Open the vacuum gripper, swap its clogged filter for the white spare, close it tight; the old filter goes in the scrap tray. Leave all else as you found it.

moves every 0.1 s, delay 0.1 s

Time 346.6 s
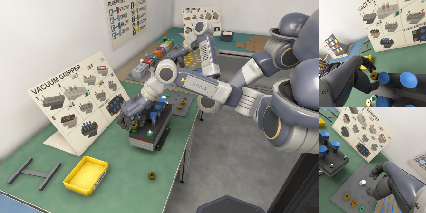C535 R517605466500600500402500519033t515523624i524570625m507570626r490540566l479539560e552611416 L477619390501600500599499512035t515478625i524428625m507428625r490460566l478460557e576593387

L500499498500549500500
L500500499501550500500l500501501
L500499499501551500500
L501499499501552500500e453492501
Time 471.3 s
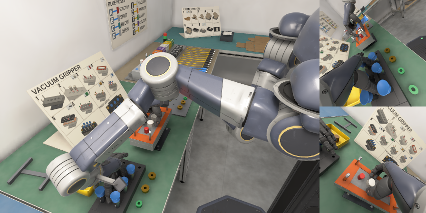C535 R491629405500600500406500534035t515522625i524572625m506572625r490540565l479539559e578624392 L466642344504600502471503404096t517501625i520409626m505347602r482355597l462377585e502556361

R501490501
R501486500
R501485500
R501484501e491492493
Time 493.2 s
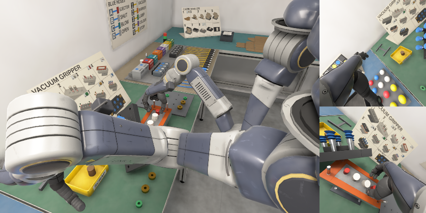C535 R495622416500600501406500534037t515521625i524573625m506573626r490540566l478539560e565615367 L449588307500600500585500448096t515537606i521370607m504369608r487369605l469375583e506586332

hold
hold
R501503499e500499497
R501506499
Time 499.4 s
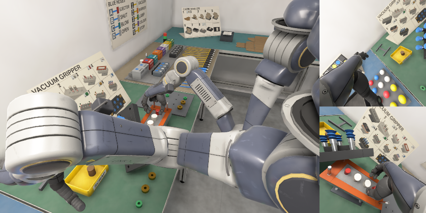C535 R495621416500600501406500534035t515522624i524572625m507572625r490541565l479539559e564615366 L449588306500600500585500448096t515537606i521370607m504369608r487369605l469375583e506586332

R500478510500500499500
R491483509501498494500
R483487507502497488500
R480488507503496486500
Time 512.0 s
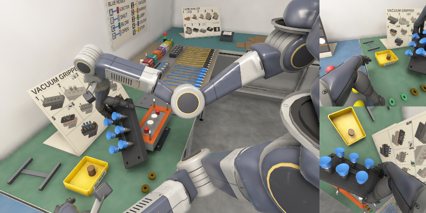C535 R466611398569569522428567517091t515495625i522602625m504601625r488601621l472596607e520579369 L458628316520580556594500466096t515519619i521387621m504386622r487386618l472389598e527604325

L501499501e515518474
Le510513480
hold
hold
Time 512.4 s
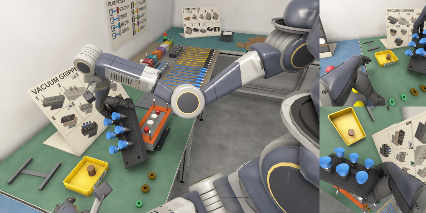C535 R465611398569569522428567517091t515495625i522602625m504601625r488601621l472596607e520579369 L458628316520580556594500466096t515519619i521387621m504386622r487386618l472389598e533612315

R501499500
R501499499
R501499497
R500499495499500501500
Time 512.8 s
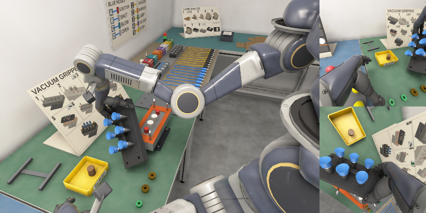C535 R465612398569569522428567517091t515495625i522602625m504601625r488601621l472596607e520579369 L458628316520580556594500466096t515519619i521387621m504386622r487386618l472389598e533612314

R500500494
R500501494498500501500t498549498i498468503e501499494
R500501494498500502500
R500500493499501503500
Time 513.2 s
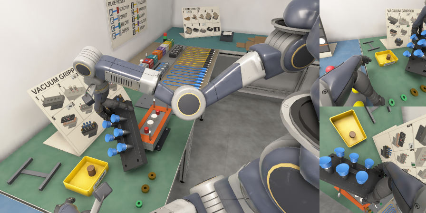C535 R465613396568570522427566516091t515495625i521602625m504601625r488601621l472596607e521579367 L458628316520580556594500466096t515519619i521387621m504386622r487386618l472389598e533612315

R501501492499501503500
R502502491498501503500
R502502491498501504500
R502502490499501505500
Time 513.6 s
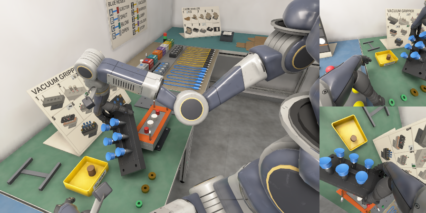C535 R464614392565573521424562517092t515494625i521601626m504600626r488600622l472596607e523581364 L458628316520580556594500466096t515519619i521387621m504386622r487386618l472389598e533612315

R502502489499501505500
R503502488498501505500
R503501489498502506500
R503501489498502507500
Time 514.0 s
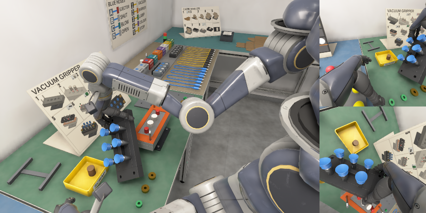C535 R465616387559578519419556518092t515494625i521601626m504600626r488600622l472596607e526586361 L458628316520580556594500466096t515519619i521387621m504386622r487386618l472389598e533612315

R504501488498502507500
R505501487498502507500
R505501487498502507500
R505501488498502508500
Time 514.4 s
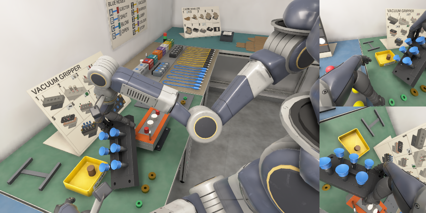C535 R466617382550585516414547519092t514494625i521601626m504600626r488600622l472596607e531591357 L458628316520580556594500466096t515519619i521387621m504386622r487386618l472389598e533612315

R505502487498502508500
R505502488499502507500t499550498i499471503m502481500
R504501493499502505500
hold
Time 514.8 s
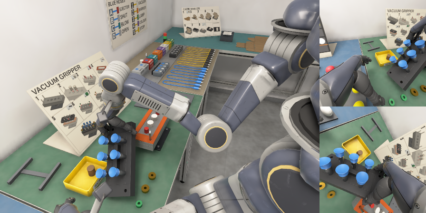C535 R467619376540590513410537521092t514494625i521601626m504600626r488600622l472596607e538596354 L458628316520580556594500466096t515519619i521387621m504386622r487386618l472389598e533612315

R501499500500500500500
hold
hold
hold
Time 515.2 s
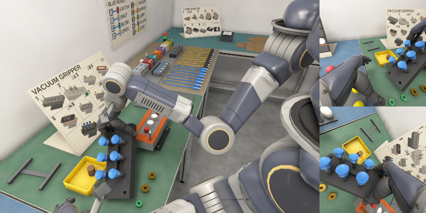C535 R467619375539591513409536522092t513494625i521601626m505600626r488600622l472596607e539597354 L458628316520580556594500466096t515519619i521387621m504386622r487386618l472389598e533612315

R503501495499501504500t501550499m501481500 L502499500
R504503489499502507500
R505504487499502508500
R505504487498502509500
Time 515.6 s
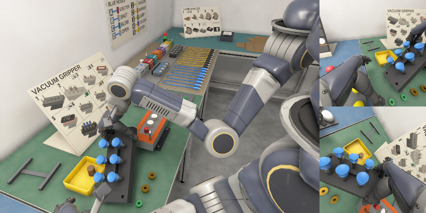C535 R467620372533594512407529523092t513493624i521600626m505600626r488600622l472596607e542599353 L458628316520580556594500466096t515519619i521387621m504386622r487386618l472389598e533612315

R505505488498502508500t502550499r500490501
R505505489499502508500
R507505492499503508500
R510506496499503507500
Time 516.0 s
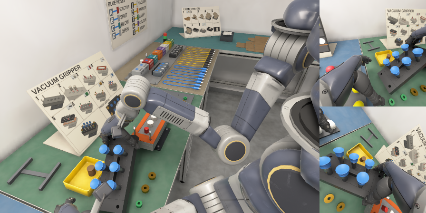C535 R469623367520598509405517525092t514493624i521600626m505599626r488600622l472596607e550605352 L458628316520580556594500466096t515519619i521387621m504386622r487386618l472389598e533612315

R511506499499502507500t503550499
R510506500499502507500
R510505500499502506500
R509505500499501505500
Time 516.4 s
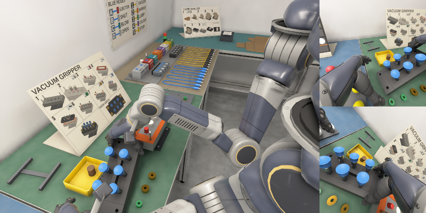C535 R473626366510599507404507528092t515493624i521600626m505599626r488600622l472596607e559611355 L458628316520580556594500466096t515519619i521387621m504386622r487386618l472389598e533612315

R507504500499501505500
R507504500499502504500
R506503500500502503500
R504502500500501503500
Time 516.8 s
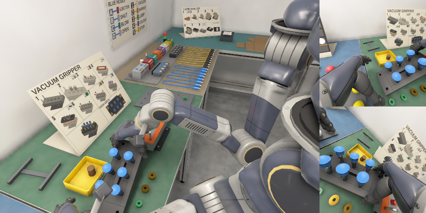C535 R475629366503600505405501530092t515493625i521600626m505599626r488599622l472596607e567615358 L458628316520580556594500466096t515519619i521387621m504386622r487386618l472389598e533612315

R503501500
R502500501500501501500
hold
R501499500
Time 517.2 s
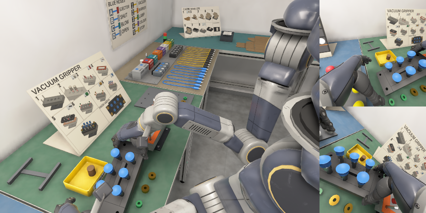C535 R476630366500600505405498531092t515493625i521600626m505599626r488599622l472596607e570616360 L458628316520580556594500466096t515519619i521387621m504386622r487386618l472389598e533612315

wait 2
L504506507499499500500
L507513513499499499500
L509516516499499499500
L509516516
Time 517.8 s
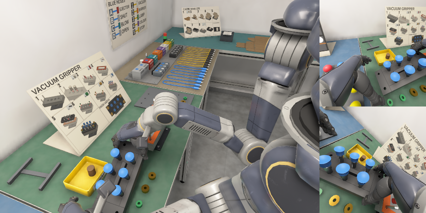C535 R476630366500600505405498531092t515493625i521600626m505599626r488599622l472596607e570616360 L459631319520580556594499467096t515519619i521387621m504386622r487386618l472389598e537613314

L509515516499499500500
L508514515e517495505
L506512512
L504510509
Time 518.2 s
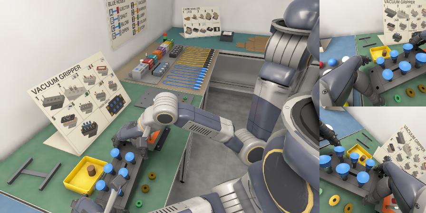C535 R476630366500600505405498531092t515493625i521600626m505599626r488599622l472596607e570615360 L463638326520581555595498468096t515519619i521387621m504386622r487386618l472389598e546613315

L503509507
L503507507
L503506505
L503505504
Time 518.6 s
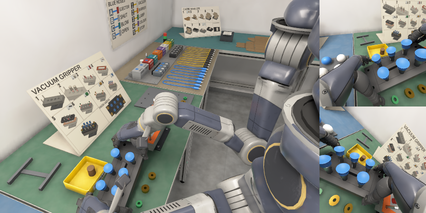C535 R476630366500600505405498531092t515493625i521600626m505599626r488599622l472596607e570615360 L464643330520581555595498468096t515519619i521387621m504386622r487386618l472389598e549612317

L502504503
L502503503
Rm500482500 L502502502
hold
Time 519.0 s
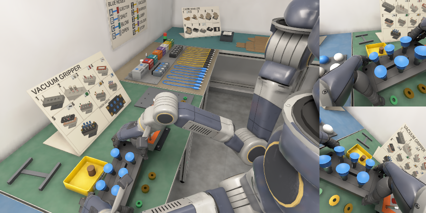C535 R476630366500600505405498531092t515493625i521600626m505599626r488599622l472596607e570615360 L464645331520581555595498468096t515519619i521387621m504386622r487386618l472389598e550611317

hold
hold
L501500501
L501501502
L501501502
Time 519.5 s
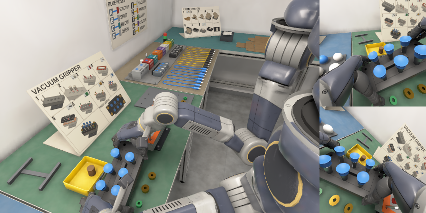C535 R476630366500600505405498531092t515493625i521600626m504599626r488599622l472596607e570615360 L465645332520581555595498468096t515519619i521387621m504386622r487386618l472389598e550611317

hold
hold
Lt500497502i500507503m500505502r500504502l500504503
Li500508504m500506503r500505503l500505504
Lt500496503l500505503
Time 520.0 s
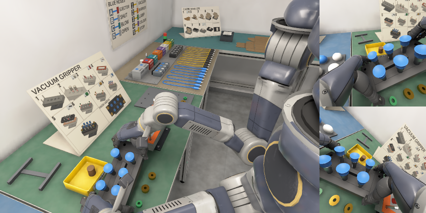C535 R476630366500600505405498531092t515493625i521600626m504599626r488599622l472596607e570615360 L465646332520581555595498468096t515518620i521391622m504389623r488388619l472391599e551611318

Lt500496502i500505502m500504502r500504502l500505503
Lt500495502i500501500m500505501r500505501
Lt500494502r500505501l500501501
Lt500496501m500506500r500506500
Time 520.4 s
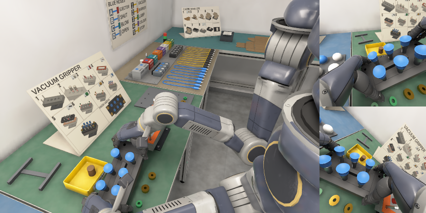C535 R476630366500600505405498531092t515493625i521600626m504599626r488599622l472596607e570615360 L464646332520581555595498468096t515512623i521394624m504395625r488394621l472397603e551611318

Li500498499m500505500r500506500l500501501
Lt500503499m500505500r500505500l500502501
Lt500493502i500501500m500501500r500501500l501504502
Lt500486503i500503501r500501500
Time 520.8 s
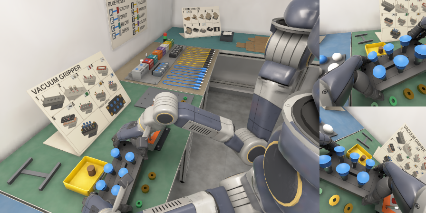C535 R476630366500600505405498531092t515493624i521600626m504599626r488599622l472596607e570615360 L464646332520581555595498468096t515511623i521393623m504399625r488400621l472398604e551611318

Li500504502m500502501r500502501
Lt500490502i500502501m500504501r500504501
Lt500488502i500505501m500507501r500506501
Lt501475502i499513503m500511500r500507501
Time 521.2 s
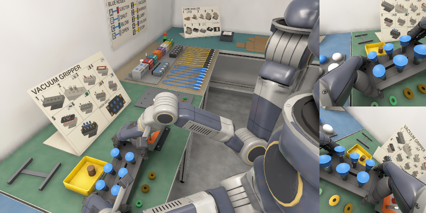C535 R476630366500600505405498531092t516493625i521600626m504599626r488599622l472596607e570615360 L465646332520581555595498468096t515507624i521394624m504398625r487398621l472401605e551611317

Lt501459500i499519503m500515500r500509502
Lt501458499i499518503m500515500r500510502
L501499500499499499500
Lt501459499m500516500
Rt500550498m501482499
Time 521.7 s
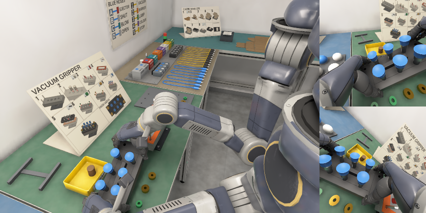C535 R476630366500600505405498531092t516493625i521600626m504599626r488599622l472596607e570615360 L465645332520581555595498468091t515504624i521398625m504398625r487398621l472401605e551611318

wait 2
R501498500 L501498500
R501496500499500501500 L501496500
R502494501 L501493499498500501500
R502493501498500501500 L501490499497500501500
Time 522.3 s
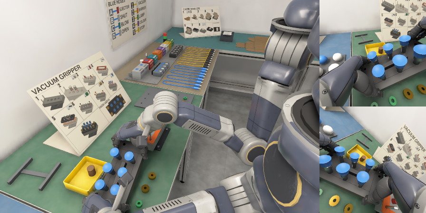C535 R476629366499600504405498531091t516494625i521600626m504599626r488599622l472596607e570615360 L465645332520581555595498468091t515504625i520398624m504398625r487398622l472401605e551611318

R502491501497500502500 L501487499497499501500
R502489502497500502500 L501484499497499501500
R503488502496500502500t499550498r501490501 L501482499496500501500
R503488501495500502500 L500481498495500502500
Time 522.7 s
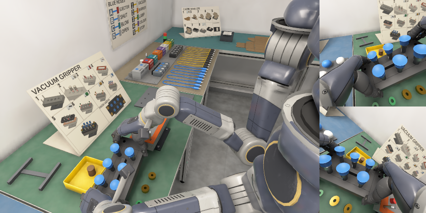C535 R476625366497600500405498531091t516494625i521600626m504599626r488599622l472596607e569615360 L465639331518584551595498468091t515504625i520398624m504398625r487398622l472401605e551611318

R502487502495500502500 L500479499494499502500
R502486502495500502500 L501478499494499502500
R503486501495500503500 L501478498495500502500
R503487501495500503500 L501478498495500502500
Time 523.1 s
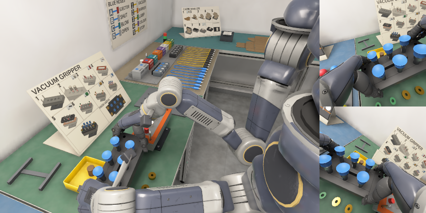C535 R476620367494599491405497532091t516494625i521601626m504599626r488599622l472596607e568614359 L464630331515589543595499468091t515504625i520398624m504398625r487398622l472401605e550611318

R503487502495500502500e497498495 L501479499494499502500
R503488502495500502500 L501479500494499502500
R503489503495500503500t498550498 L501480501494500502500
R503490505495500503500 L502481503495500502500t502460499
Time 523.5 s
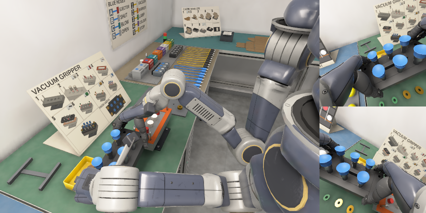C535 R477615367491598483405497532091t516494625i521601626m504599626r488599622l472596607e567614358 L464622330512593535595500468091t515504625i521398625m504398625r487398622l472401605e548610319

R504491506495500502500 L503483505495499502500
R504492507495500502500 L503485506495499502500
R505494507496500502500 L503488506496500501500
R505496507497500502500 L503490506496500501500
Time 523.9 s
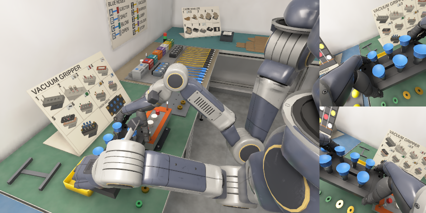C535 R478611370488596475406496533091t516494625i521601626m504599626r488599622l472596607e566614359 L465615333509595528595500468091t515504624i521398625m504398625r487398622l472401605e546609321

R504498506497500502500 L503493506497499501500
R504500506498500501500 L503495505497499501500
R504500504499500501500t497550498 L503497504
R503499503499500501500 L502498502499499500500e502498504
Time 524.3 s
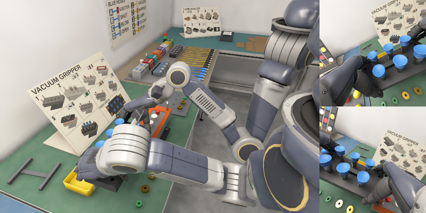C535 R479611372486595471406496533091t516494625i521601626m504599626r488599622l472596607e567614360 L466613335508597524595500468091t515504624i521398625m504398625r487398622l472401605e547609322

L501499501
hold
hold
hold
R502499501 L502499501
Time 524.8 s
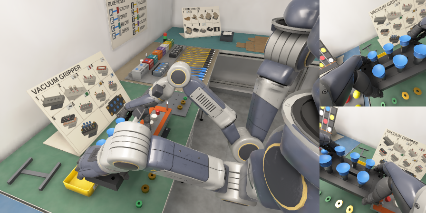C535 R479611373486594471406496533091t515494625i521601626m504599626r488599622l472596607e567614361 L466613336508597523595500468091t515504624i521398625m504398625r487398622l472401605e547608323

R503499503 L502499503
R504499506 L503499505
R505499509 L505499508
R506499513 L506499512
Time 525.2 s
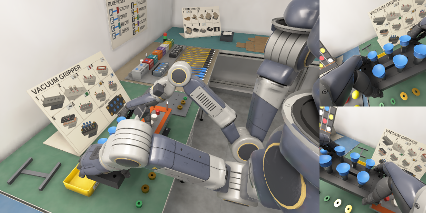C535 R480611375486594470406496533091t515494625i521601626m504599626r488599622l472596607e567615361 L467613337508597523595500468091t515504624i521398625m504398625r487398622l472401605e548608323

R507499516 L506499515
R508499518 L507499517
R509499519 L509499519
R509499521 L509499520t501461500e510497504
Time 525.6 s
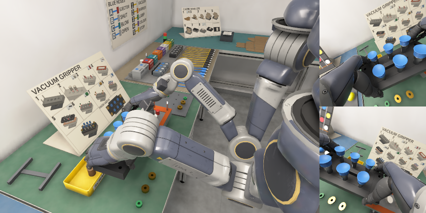C535 R482611382486594471406496533091t515494625i521601626m504599626r488599622l472596607e567615363 L470613345508597523595500468091t515504624i521398625m504398625r487398622l472401605e552608322

R510498522 L509498521
R511498524 L510498523
R511499525e492498503 L510499524
R511499526 L510499525
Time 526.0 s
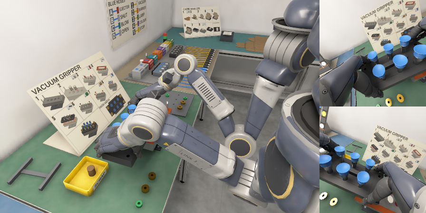C535 R486611392486594470406496533091t515494625i521600626m504599626r488599622l472596607e565615365 L474613355508597523595500468091t515505624i521398625m504398625r487398622l472401605e556607323

R511499526 L510498526
R511499527 L510499526e508493508
R511499526 L510499525
R511499525 L510498525
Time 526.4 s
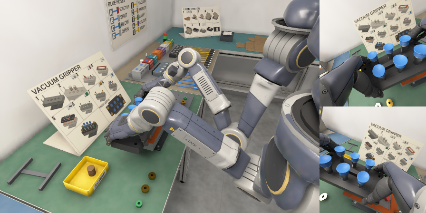C535 R491611404486594470406496533091t515494625i521600626m504599626r488599622l472596607e561614367 L478613367508597523595500468091t515505625i521398625m504398625r487398622l472401605e560606325

R510498525 L510498524
R510498524 L510498523
R510498522 L509499522
R509498521 L509499521
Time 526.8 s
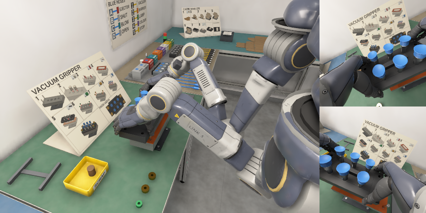C535 R495611416486594470406496533091t515494625i521600626m504599626r488599622l472596607e555613371 L482613378508597523595500468091t515504625i521398625m504398625r487398622l472401605e562603327

R509499519 L508499519e505492508
R508500517 L507500516
R507501515 L506501514
R505500513e492496506 L505501512
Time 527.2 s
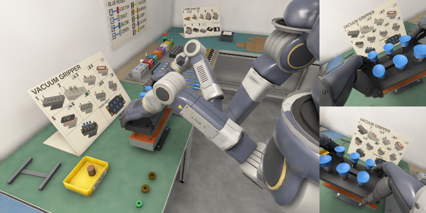C535 R498612424486594470406496533091t515494625i521600626m504599626r488599622l472596607e551611376 L485613387508597523595500468091t515505625i521398625m504399625r487398622l472401605e564601329

R505500510 L504501509t500461500i500516503m500516501r501510502
R504500506 L503500505
R503500503 L502499502
R502499501
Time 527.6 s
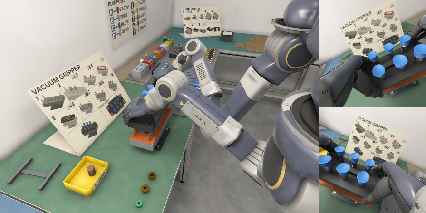C535 R499613429486594470406496533091t515494625i521600626m504599626r488599622l472596607e549610378 L487614392507597523595500468091t515504625i521398625m504399626r488398622l472401605e565600330

hold
hold
R501500500 L500501498
R501502500 L500503499
R501503500 L500503499
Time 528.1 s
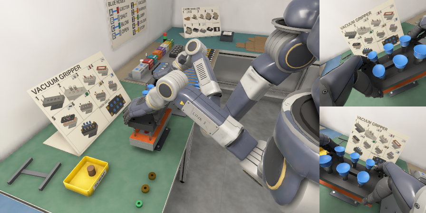C535 R500613429486594470406496533091t515494625i521600626m504599626r488599622l472596607e549610379 L487614392507597523595501468091t515505625i521398625m504399626r488398622l472401605e565600330

R500503499 L500502498
R501502498 L500502498
R501502499 L500502498
R501502499 L500502498
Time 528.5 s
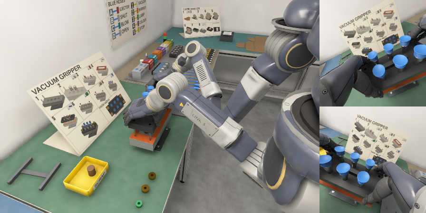C535 R500615429486594470406496533091t515494625i521600626m504599626r488599622l472596607e550610378 L487616392507597523595500468091t515505624i521398625m504399626r488398622l472401605e565601329

R501502499 L500502498
R501501499 L501501498
R501501499 L500501498
L500500498
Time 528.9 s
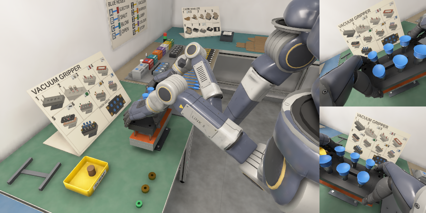C535 R500616430486594470406496533091t515494625i521600626m504599626r488599622l472596607e551611378 L487618392507597523595500468091t515505625i521398625m504399626r488398622l472401605e565601328

hold
hold
R501501498 L500501498
R501504498 L500504498
R501505499 L501505498
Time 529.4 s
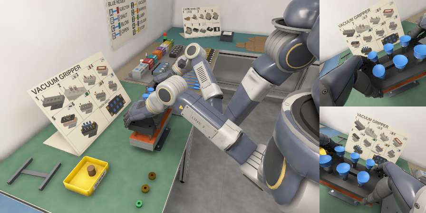C535 R499617429486594471406496533091t515494625i521600626m504599626r488599622l472596607e552611378 L487619392507597523595500468091t515505624i521398625m504399626r488398622l472401605e565602328

R501504499 L501504498
R501505499 L500504498
R501505499 L500504498
R501504499 L500504498
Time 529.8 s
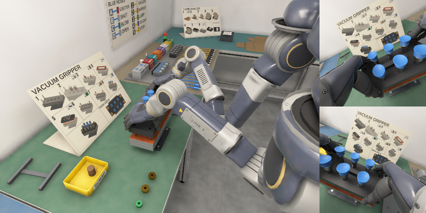C535 R499620429486594470406496533091t515494625i521600626m504599626r488599622l472596607e554612377 L487621392507597523595500468091t515505625i521398625m504399626r488398622l472401605e565603327

R501504499 L501505498
R501504499 L501505498
R501504499 L500504499
R501504499 L500504499
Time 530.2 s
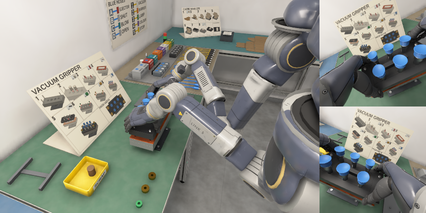C535 R499623429486594470406496533091t515494625i521600626m504599626r488599622l472596607e556613376 L487624392507597523595500468091t515504625i521398625m504399626r488398622l472401605e564604325

R501504499 L500504498
hold
hold
R501499499
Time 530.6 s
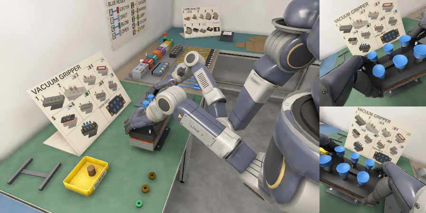C535 R499625429486594470406496533091t515494625i521600626m504599626r488599622l472596607e557614376 L487626392507597523595500468091t515504625i521398625m504399626r488398622l472401605e564605324

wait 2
R502499499 L501499498
R502500499 L501501498
R501501499 L500501498
R501502499 L500501498
